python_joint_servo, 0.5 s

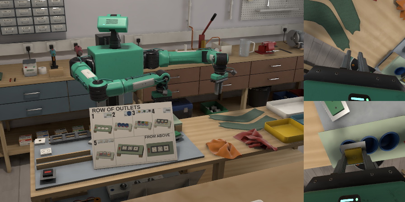R joints 88 0 -86 93 87 -96 97, 475 138 136, 1 -2 -100, -8 -100 2, 43. L joints 91 77 -78 102 -87 102 -137, 516 502 210, 0 -1 -100, 30 -96 1, 20. Torso joints 593. Base. Camera 2071 -631 942, -84 37 -39, 41 91 0
right.servo_j([1.530, 0.001, -1.496, 1.630, 1.527, -1.668, 1.700])
right.gripper.move(0.043)
left.servo_j([1.593, 1.351, -1.365, 1.786, -1.516, 1.783, -2.399])
left.gripper.move(0.020)
torso.move(0.593)
base.move(0.000, 0.000, 0.000)

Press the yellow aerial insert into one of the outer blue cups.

right.servo_j([1.502, -0.040, -1.524, 1.579, 1.490, -1.634, 1.689])
right.gripper.move(0.032)
left.servo_j([1.590, 1.353, -1.373, 1.789, -1.519, 1.772, -2.399])
torso.move(0.599)
